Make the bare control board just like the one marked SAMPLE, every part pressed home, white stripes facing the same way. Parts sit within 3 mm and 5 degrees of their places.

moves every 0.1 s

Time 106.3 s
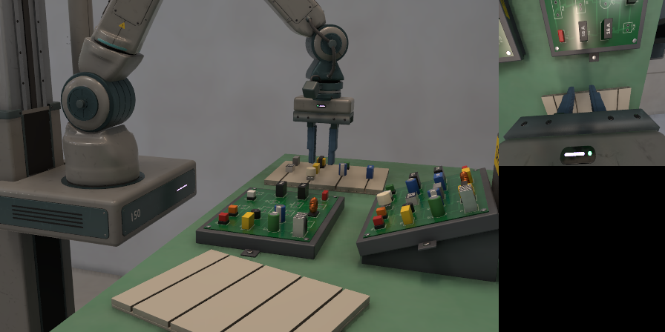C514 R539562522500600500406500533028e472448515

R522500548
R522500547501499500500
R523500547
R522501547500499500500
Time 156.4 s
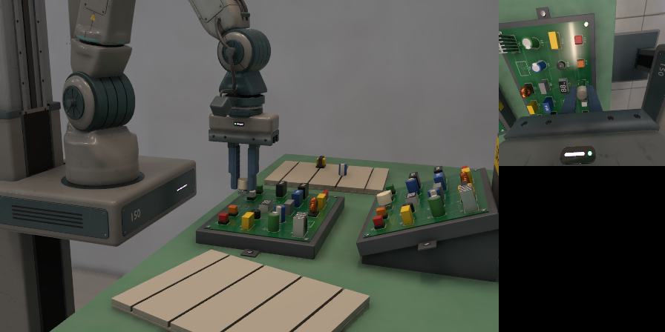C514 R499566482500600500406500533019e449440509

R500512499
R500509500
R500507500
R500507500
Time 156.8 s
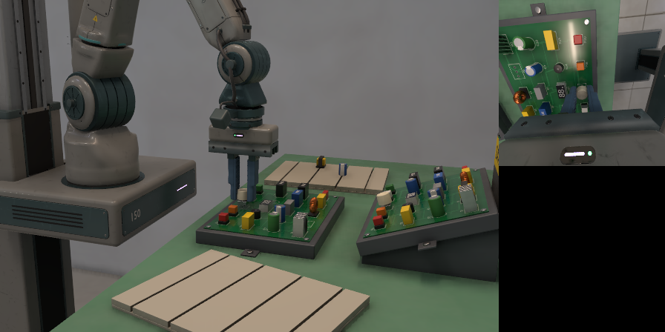C514 R499570482500600500406500533019e452442506

R500506500
R500506499
hold
hold
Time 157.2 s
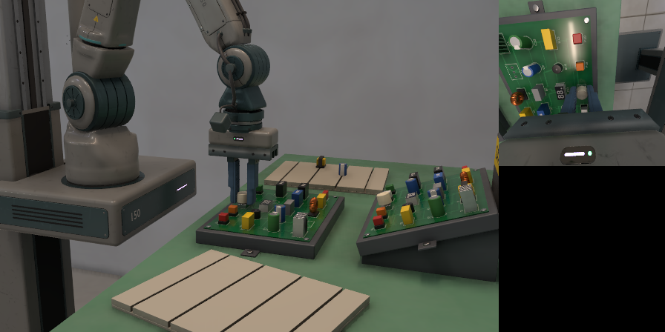C514 R499571482500600500406500533019e453442506

R500500500
hold
hold
hold
R500500500500500500514
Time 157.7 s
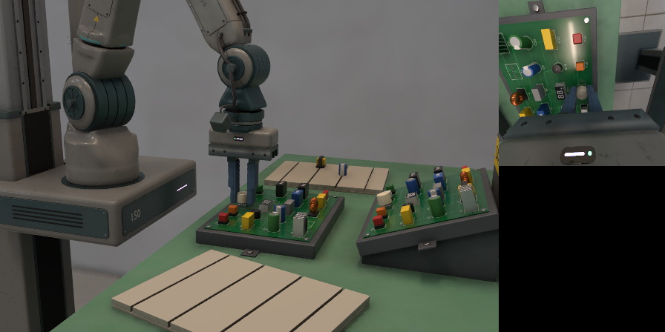C514 R499571482500600500406500533019e453442506

R500500500500500500506
hold
hold
R500497500
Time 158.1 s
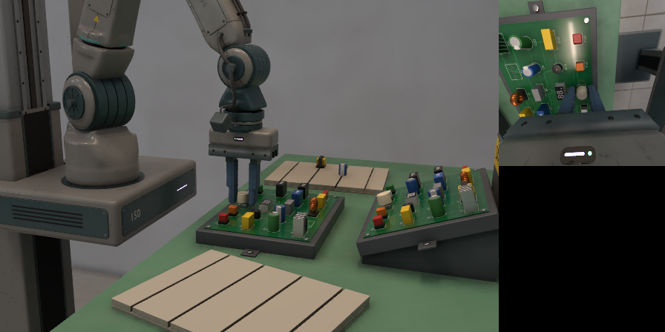C514 R499571482500600500406500533025e453442506

R500489499
R503481504
R510478518
R517482533500500500509
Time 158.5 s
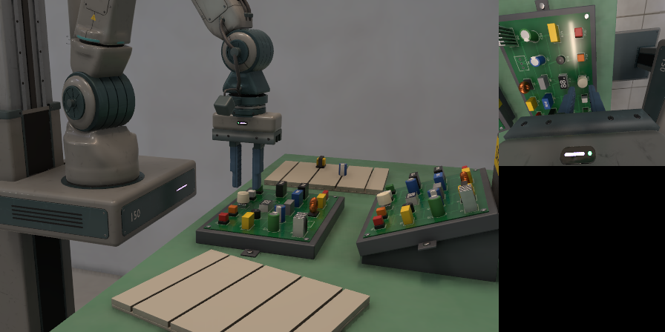C514 R501564486500600500406500533025e449440510

R522489543
R524496547
R525499548
R524500548
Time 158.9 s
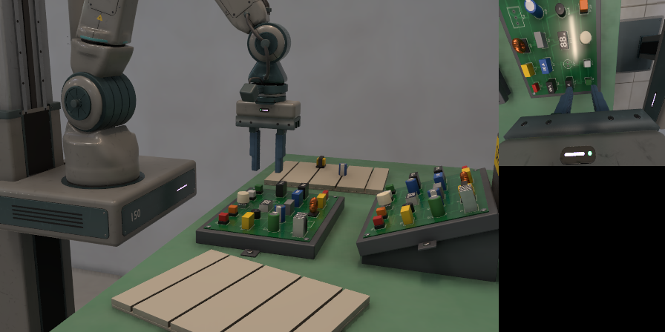C514 R511562505500600500406500533034e451440515

R524500548
R525500548500499500500
R525500548
R524501548
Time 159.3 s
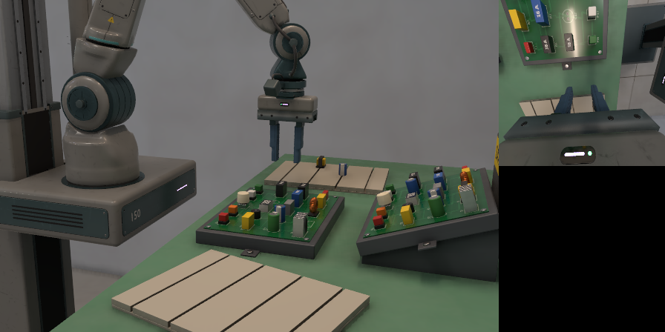C514 R521562524500600499405500533034e458442518

R524501548
R525500548
R525500548501499500500
R524500547
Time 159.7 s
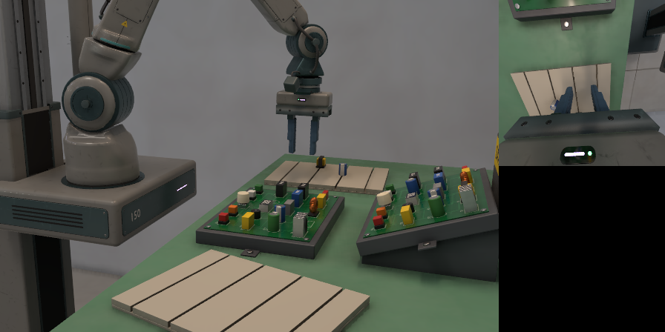C514 R532562544499600500405500532034e468446522

R524501547
R524502547
R524504547
R521507541500499499500
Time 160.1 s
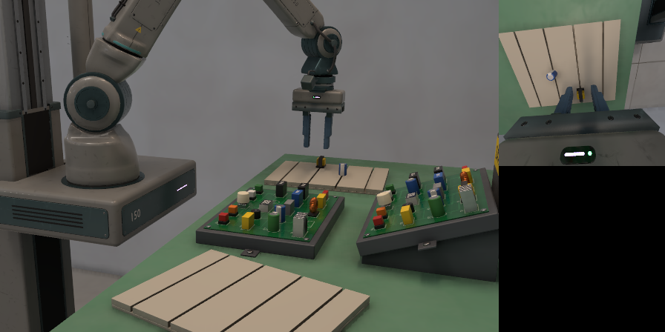C514 R542563562499600500405499532034e478451529

R514510528
R507511514
R503509504
R501506501
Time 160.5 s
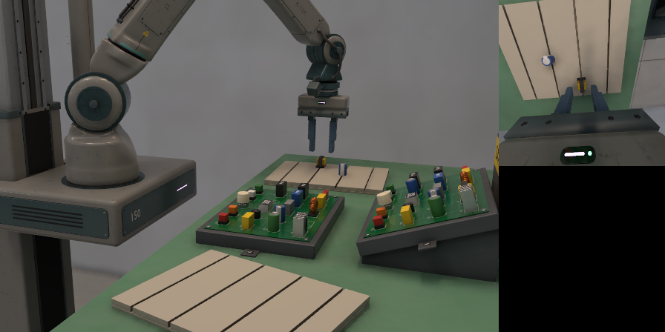C514 R545567568500600500405500531034e484456533

R500504500
hold
hold
hold
R500505499
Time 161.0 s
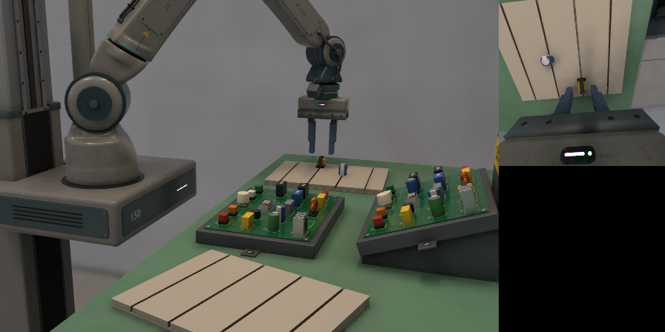C514 R545568568500600500405500531034e484456533

R499509499
R499513500
R499512500
R500511500
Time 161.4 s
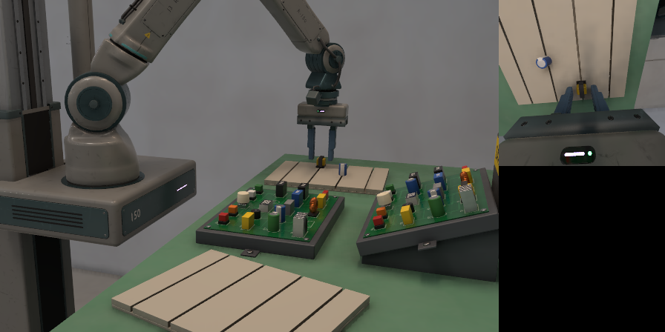C514 R544572568500600500405500531034e486458534

R500509500
R500506500
hold
hold
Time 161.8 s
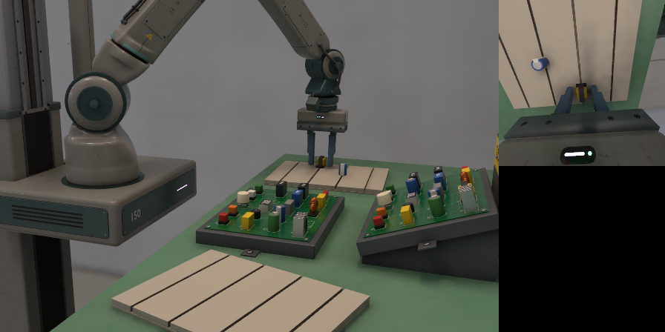C514 R544575568500600500405500531034e488459534

R500499500500500500466
hold
hold
hold
R500499500
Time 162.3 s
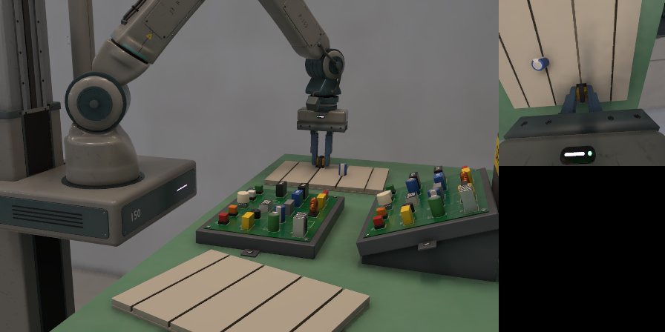C514 R544575568500600500405500531019e487459534

R500492500
R500482499
R499468493
R497460484
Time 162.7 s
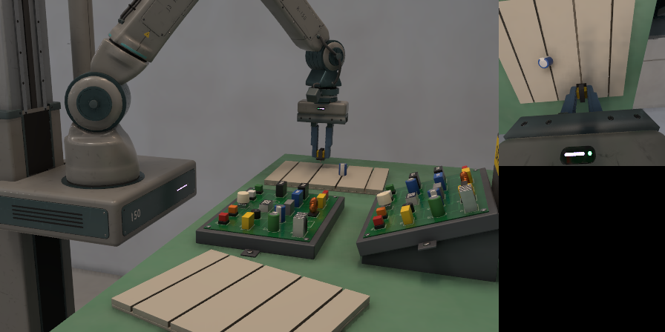C514 R544568567500600500405500531019e484456533

R495464469
R493476457
R492489448
R491496446
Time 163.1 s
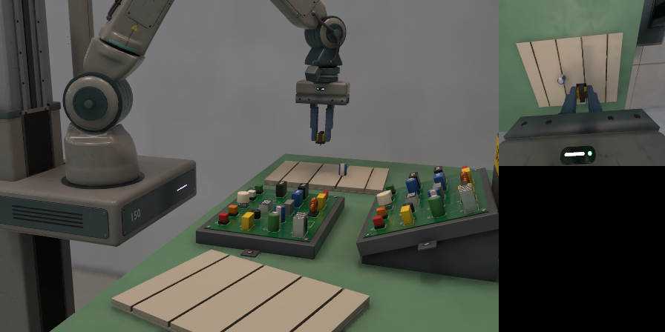C514 R542557552501600500405500531019e474449525

R490499445
R490500445
R490500445
R491500445500501500500
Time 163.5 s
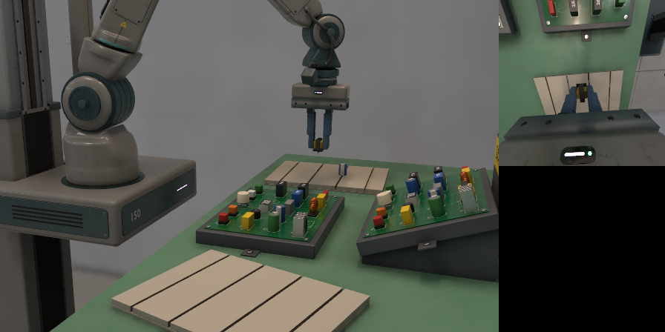C514 R537557529500600500405500531019e468446518

R491500445
R491500445
R491500446
R491500446
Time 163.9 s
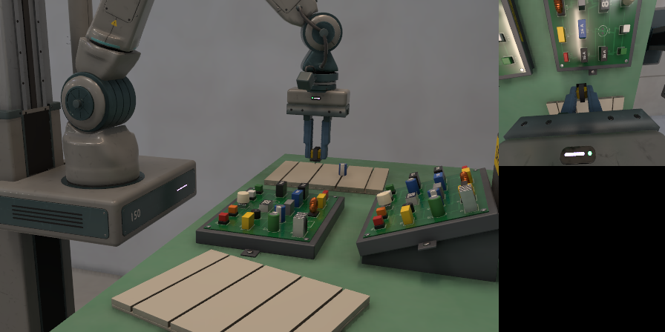C514 R533557507500600500405500532019e464445511

R491500445500501500500
R490500445
R490500445
R490500446
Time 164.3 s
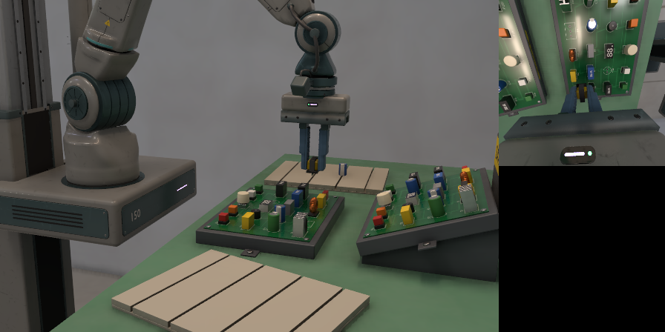C514 R529557485500600501405500533019e462446504

R491501446499501500500
R492503450
R494506462
R496507477
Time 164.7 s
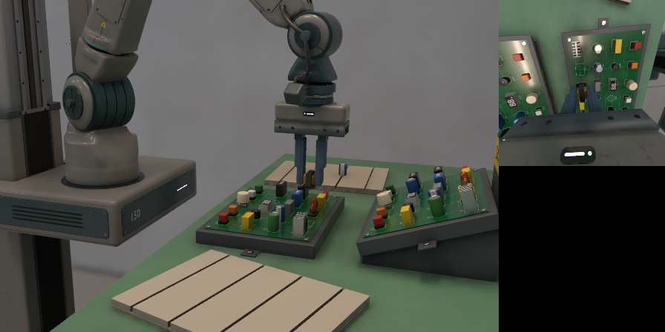C514 R525559466500600500406500533019e462448496

R498507490
R500507497
R500505500
hold
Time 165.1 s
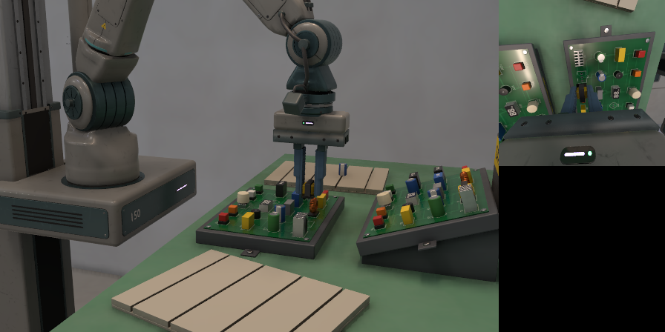C514 R525561463500600500406500533019e464449494

hold
R500500500
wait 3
R499505497
R497510494
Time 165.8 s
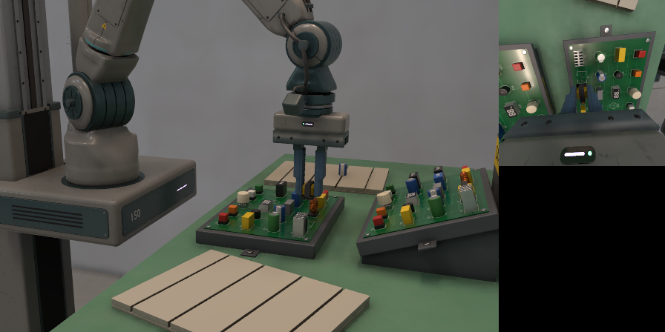C514 R525562463500600500406500533019e464449494

R497515493
R498516494
R499515497
R499513499
